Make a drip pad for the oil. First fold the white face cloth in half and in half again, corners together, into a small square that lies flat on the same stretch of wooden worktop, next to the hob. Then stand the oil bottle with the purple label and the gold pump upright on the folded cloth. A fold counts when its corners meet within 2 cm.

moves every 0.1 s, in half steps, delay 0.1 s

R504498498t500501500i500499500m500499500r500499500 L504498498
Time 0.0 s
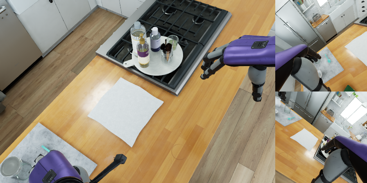C559 R571678358500600500418500557168t526482716i537682718m507683719r478684713l451681680e700664376 L432688278500600500582500443168t526518716i537318718m507317719r478316713l451319680e479680157

R500500498t500509501i500491501m500491500r500491500l500494504 L502498498
R492506500t500512501i500486501m500488500r500488500l500491505
R486510500t500515501i500487500m500488500r500488500l500494503
R482512501t500513500i500489500m500488500r500488500l501496502
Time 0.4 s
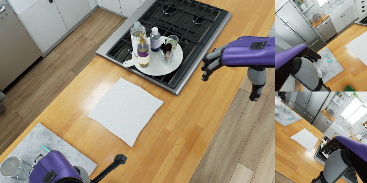C559 R570679358500600500418500557153t526492717i537670720m507673719r478673713l451674684e699664376 L432688278500600500582500443168t526518716i537318718m507317719r478316713l451319680e479680157

R478514499t500513500i500488500m500488500r500488500l501491504
R474516499t500512500i500488500m500488500r500488500l500488505
R472518501t500513500i500488500m500488500r500488500l500489504
R468522501t500512500i500488500m500488500r500488500l500489502
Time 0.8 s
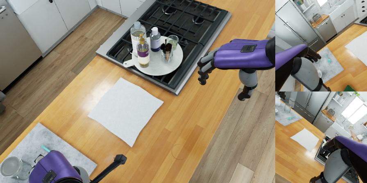C559 R564683359501600500418501557120t526509718i537654719m507657719r478658713l452660690e694667376 L432688278500600500583500444168t526518716i537318718m507317719r478316713l451319680e479680157

R464526501t500510500i500488500m500488500r500488500l500488501
R460526501t500510500i500488500m500488500r500488500l500488500
R456528502t500510500i500488500m500488500r500488500l500489500
R452530502t500509500i500488500m500488500r500488500l500489500
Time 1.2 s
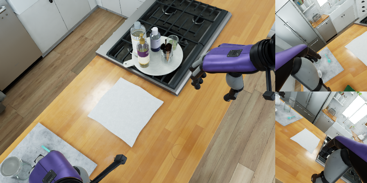C559 R556689360502600500418502557091t526523718i537638719m507641719r478642713l452644691e688671375 L432688278500600500583500444168t526518716i537318718m507317719r478316713l451319680e479680157

R450534502t500509500i500488500m500488500r500488500l500489500
R448536502t500509500i500488500m500488500r500488500l500489500
R448536502t500509500i500488500m500488500r500488500l500489500
R448536502t500510500i500490500m500488500r500488500l500489500
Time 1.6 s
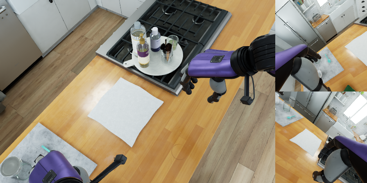C559 R544697361502600499418502556063t526535718i537622720m507625719r478626713l452629691e679675373 L432688278500600500583500444168t526518716i537318718m507317719r478316713l451319680e479680157

R446534502502502506500t500510500m500495500r500495500l500495500
R446534502t500510500i500497500m500495500r500495500l500495500
R446536502t500503499i500496499
R446536502t501513497i500491498m500493499
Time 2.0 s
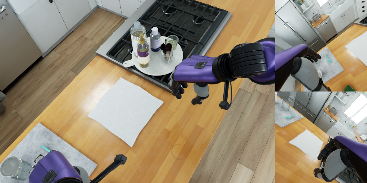C559 R532705362502600499418502557042t527547718i537614719m507616719r478616713l452620691e670680371 L432688278500600500583500444168t526518716i537318718m507317719r478316713l451319680e479680157

R448536502t500503500i500499500m500499500
R448536502t501513498i500496499m500497499
R448534502t499496501i500506501m500502500
R448534502t499496501i500504501e449516480
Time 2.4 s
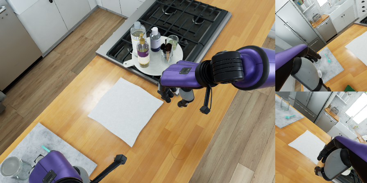C559 R521713363502600499418502557028t527557716i537609718m507612719r478615713l452619691e661684367 L432688278500600500583500444168t526518716i537318718m507317719r478316713l451319680e479680157

R446536502t499493502e451514480
R446536504
R448536502
R450536502
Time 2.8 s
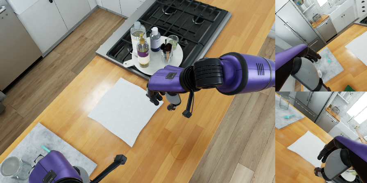C559 R509721364503600499418503557038t526550718i537614720m507614719r478615713l452619691e652686364 L432688278500600500583500444168t526518716i537318718m507317719r478316713l451319680e479680157

R450538502
R450540504
R450540504
R452538502502502506500
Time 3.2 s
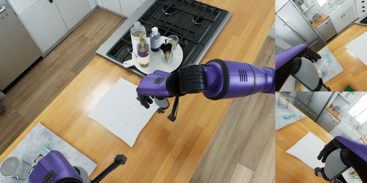C559 R497730364503600499418503557038t526550718i537614720m507614719r478615713l452619691e644689360 L432688278500600500583500444168t526518716i537318718m507317719r478316713l451319680e479680157

R456538502
R460538501
R464536501
R466532501
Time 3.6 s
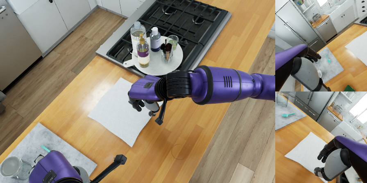C559 R487739365503600499418503557038t526550718i537614720m507614719r478615713l452619691e636691355 L432688278500600500583500444168t526518716i537318718m507317719r478316713l451319680e479680157

R470530501e467506479
R474528501
R480524503
R482522501
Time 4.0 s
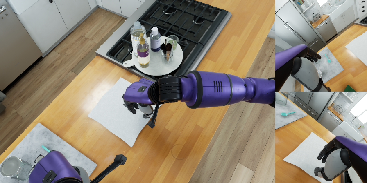C559 R481746366502600499418502557038t526550718i537614720m507614719r478615713l452619691e631692352 L432688278500600500583500444168t526518716i537318718m507317719r478316713l451319680e479680157

R486518500
R488516498
R490512500
R494510500
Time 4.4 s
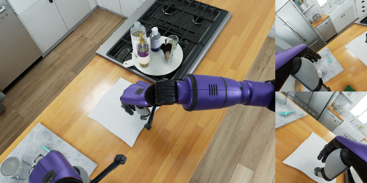C559 R477751366501600499418502557038t526550718i537614720m507614719r478615713l452619691e628693350 L432688278500600500583500443168t526518716i537318718m507317719r478316713l451319680e479680157

R496504500
R500500498
hold
hold
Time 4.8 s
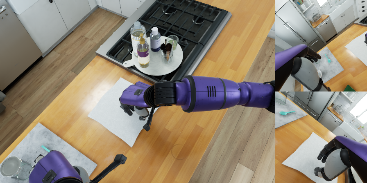C559 R476752366501600500418501557038t526550718i537614720m507614719r478615713l452619691e628694349 L432688278500600500582500443168t526518716i537318718m507317719r478316713l451319680e479680157

hold
hold
hold
R504496498
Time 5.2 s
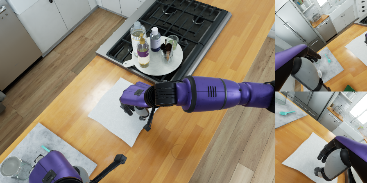C559 R476752366500600500418500558038t526550718i537614720m507614719r478615713l452619691e628694349 L432688278500600500582500443168t526518716i537318718m507317719r478316713l451319680e479680157

hold
hold
R502498498
hold
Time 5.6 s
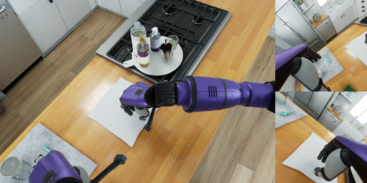C559 R476752366500600500418500558038t526550718i537614720m507614719r478615713l452619691e628694349 L432688278500600500582500443168t526518716i537318718m507317719r478316713l451319680e479680157

hold
R502500498
R502504498
R502508498
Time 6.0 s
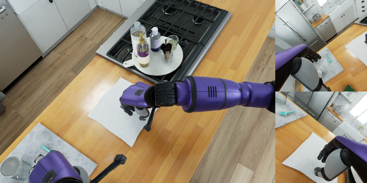C559 R476752366500600500418500558038t526550718i537614720m507614719r478615713l452619691e628694349 L432688278500600500582500443168t526518716i537318718m507317719r478316713l451319680e479680157

R500508498
R500508498
R502506498502502502500
R502508500
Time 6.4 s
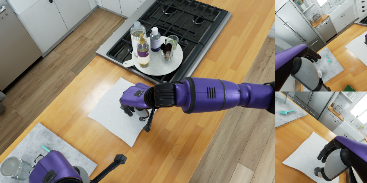C559 R476754366500600500418500558038t526550718i537614720m507614719r478615713l452619691e628695349 L432688278500600500583500443168t526518716i537318718m507317719r478316713l451319680e479680157

R502508500
R502508500
R502508498
R502508498
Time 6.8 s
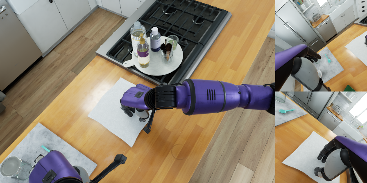C559 R476757366500600500419499558038t526550718i537614720m507614719r478615713l452619691e628696348 L432688278500600500582500443168t526518716i537318718m507317719r478316713l451319680e479680157

R504508498500500500500
R504508498
R502510498
R502510498
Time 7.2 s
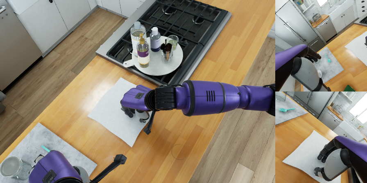C559 R476759366500600500419500558038t526550718i537614720m507614719r478615713l452619691e629697348 L432688278500600500582500443168t526518716i537318718m507317719r478316713l451319680e479680157

R502510498
R504498498 L502498498
Ri500501500
Rm500500501
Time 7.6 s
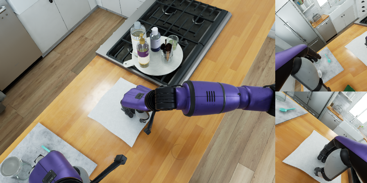C559 R476759366500600500419499558038t526550718i536614720m507614719r478615713l452619691e629697347 L432688278500600500583500443168t526518716i537318718m507317719r478316713l451319680e479680157

R502500498
hold
hold
hold
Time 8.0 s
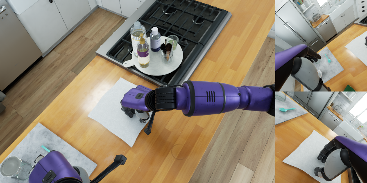C559 R476759366500600500419500558038t526550718i536614719m507614720r478615713l452619691e629697347 L432688278500600500582500443168t526518716i537318718m507317719r478316713l451319680e479680157

R502500498m500501500
R506500496t500499500i501500500
R512502492
R522502485
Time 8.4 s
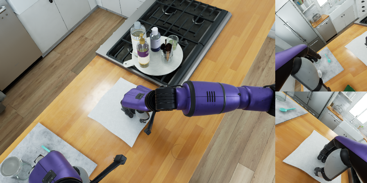C559 R476759366500600501419499558038t526550718i537614719m507615720r478615713l452619691e629697347 L432688278500600500582500443168t526518716i537318718m507317719r478316713l451319680e479680157

R533500477 L504498498
R541502471m499500499
R547502466i499500500
R553504462
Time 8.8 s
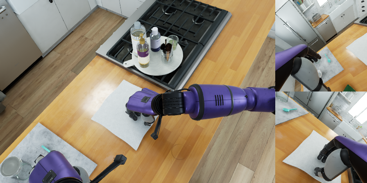C559 R483759361498600501419498558038t526550718i537614719m507615719r478615713l452619691e635700349 L433688278500600500582500443168t526518716i537318718m507317719r478316713l451319680e479680157

R555502462m501500500
R557504462
R555504462
R551504464t500497500
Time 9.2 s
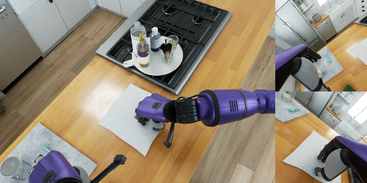C559 R494759353497600502419497559037t526551717i536614719m507615719r478615713l452619691e645705350 L432688278500600500582500443168t526518716i537318718m507317719r478316713l451319680e479680157

R545504468
R537504473
R527504479t500501500i500498499r500495500l500495500
R520504485t501507499i500496499m500499500
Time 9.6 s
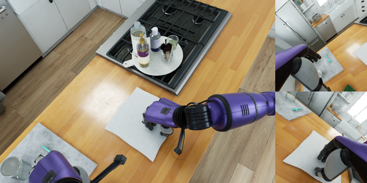C559 R503759347498600501419497559038t526551717i536614719m507615719r478615713l452619691e652708351 L432688278500600500582500443168t526518716i537318718m507317719r478316713l451319680e479680157

Rt501513497i500493498m500497499
Rt501513497i500493498
Rt501507498i500495499l500499500
Rt500499501i500499501m500500501r500499500l500498500
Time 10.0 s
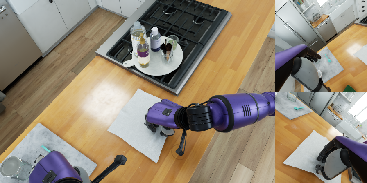C559 R504760346499600501419499558020t527564714i536607717m507612718r478610713l452614691e653708351 L432688278500600500583500444168t526518716i537318718m507317719r478316713l451319680e479680157

Rt500494502i500502501
R502492498t499493502
R500478498t499491502i500506501m500503501r500504500l500504500
R496462498t499487502i500510501m500506501r500509500l500510500
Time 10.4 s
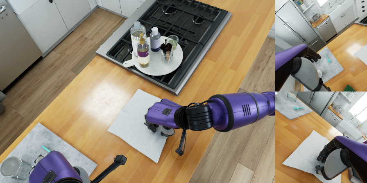C559 R504759346500600501419499558026t527558716i536609718m507612719r478609713l452612691e653708351 L432688278500600500583500443168t526518716i537318718m507317719r478316713l451319680e479680157

R486444500500504500500t500487501i500510501m500507500r500511500l500511500
R468434501500508498500t500491501
R442434506500512498500
R420444509500518498500i500501500
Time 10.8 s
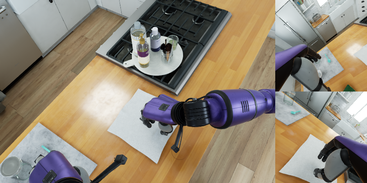C559 R499748347499600500421500562049t526544718i536619719m507619719r478620713l452624691e647705351 L433688278500600500583500443168t526518716i537318718m507317719r478316713l451319680e479680157

R406460509500522498500l500501500e372462458
R398472510502524500500t500506500i500495500m500496500r500495500l500495500e370458448
R394482512504524502500i500495500e374460438
R392488512506524506500i500495500m500496500r500495500e380460430
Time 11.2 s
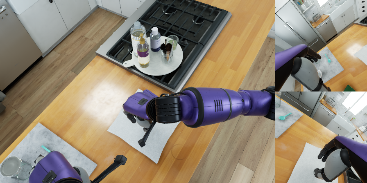C559 R479741349503600497432504573044t526547718i536617719m507617719r478618713l452621691e623697344 L432689278500600500583500444168t526518716i537318718m507317719r478316713l451319680e479681157

R392494510506524508500t501506499m500499500e383454424
R398500510508524508500t500501500e391450420
R412510509510522510500t500499500m500499500
R424518509510518510500
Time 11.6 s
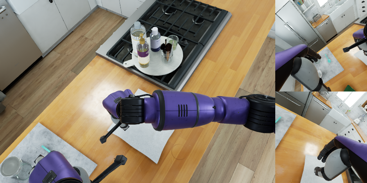C559 R456741352506600495446507584037t526552717i536614719m507615719r478615713l452619691e598685330 L432689278500600500583500444168t526518716i537318718m507317719r478316713l451319680e479680157

R444528508510514512500
R462534505510512512500
R482538501e473490461
R494528500e485490480
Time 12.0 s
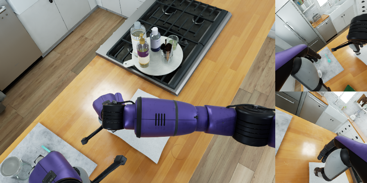C559 R445748353505600496454506589038t526550718i536614719m507614719r478615713l452619691e584676315 L432689278500600500583500444168t526518716i537318718m507317719r478316713l451319680e479680157

R504514502e490494488
hold
R504498498500500504500
hold
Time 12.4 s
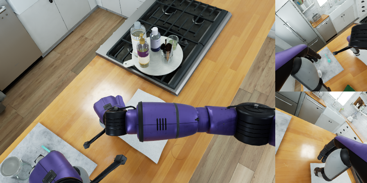C559 R444751354501600500455501589038t526550718i536614719m507614719r478615713l452619691e585677317 L433688278500600500582500443168t526518716i537318718m507317719r478316713l451319680e479680157

R504500498
R510516496
R514534494500502502500
R516542493
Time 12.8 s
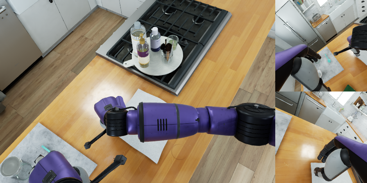C559 R444754353501600499455501589038t526550718i536614719m507614719r478615713l452619691e586678317 L432688278500600500582500443168t526518716i537318718m507317719r478316713l451319680e479680157

R512536494
R506520496
R504510496
R504508496
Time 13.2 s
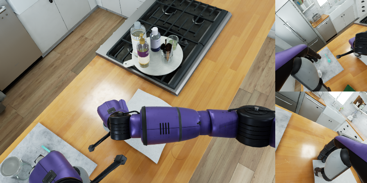C559 R446760353500600500455500589038t526550717i536614719m507614719r478615713l452619691e588683317 L433688278500600500582500443168t526518716i537318718m507317719r478316713l451319680e479680157

R506506498m499500501
hold
hold
hold
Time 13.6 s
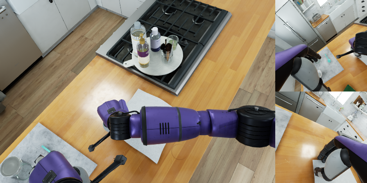C559 R446759353500600499455500589037t526550717i536614719m507613719r478615713l452619691e588683317 L432689278500600500582500443168t526518716i537318718m507317719r478316713l451319680e479680157

R504504498t500503501i500496500m500497501r500496500l500495500
R504506498t500504500i500495500m500496500r500495500l500494500
Rt500505500i500495500m500495500r500495500l500494500
Rt500507500i500495500m500495500r500495500l500494500
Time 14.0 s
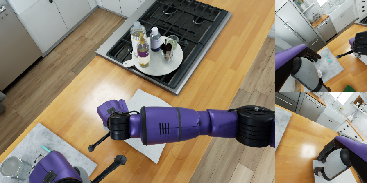C559 R446759353500600499455501589032t526552718i536610719m507610719r478611713l451614691e588683317 L433688278500600500583500443168t526518716i537318718m507317719r478316713l451319680e479680157

R504504498i500495500m500495500r500495500l500494500
Rt500506499i500495500m500495500r500495500l500494500
Rt500507499i500495500m500495500r500495500l501494500
Ri500495500m500495500r500495500l501494500
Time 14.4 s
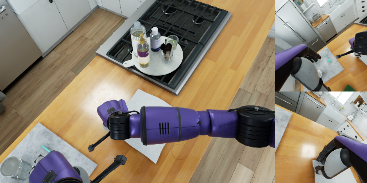C559 R446759353500600499455501590020t526558718i536604720m507604719r478604713l451606691e588683317 L432688278500600500583500443168t526518716i537318718m507317719r478316713l451319680e479680157

Rt501505500i500494500m500496500r500495500l500494500
Rt501504500i500494500m500496500r500495500l500494500
Rt501505500i500494500m500496501r500495500l500494500
Rt500506500i500494500m500496501r500495500l500494500
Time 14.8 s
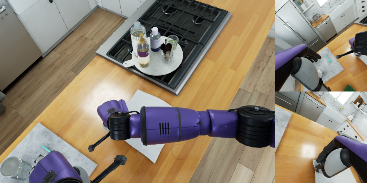C559 R446759353500600499455501590009t526563718i536597720m507598719r478598713l452598691e588683317 L433688278500600500582500443168t526518716i537318718m507317719r478316713l451319680e479680157

Rt500506500i500494500m500495500r500495500l500494500
Rt500506500i500493500m500494500r500495500
Rt501507499m500495500r500495500
Rt501507499i500496499m500495500r500496500
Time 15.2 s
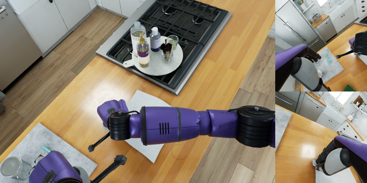C559 R446759353500600499455500590000t525568718i537590720m507592719r478591713l452592692e588683317 L433688278500600500582500443168t526518716i537318718m507317719r478316713l451319680e479680157

Rt501507500m500496500
Rt501502500m500499500
Rt502516495i499491497m501496498
Rt504530488i498484494m501492496
